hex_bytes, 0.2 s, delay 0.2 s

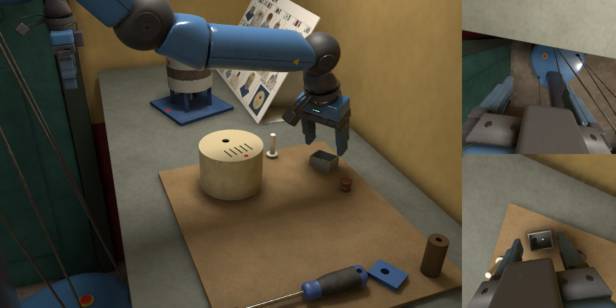R 199 491 869, 19 96 23, 77 0 -64, 66. L -404 429 1102, 0 100 0, 28 0 -96, 94. Base. Camera 1406, 0 51 86, 100 1 0

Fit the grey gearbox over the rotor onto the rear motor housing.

7E57FC88F7EF80E7FB8B5800800800800800800000800800800
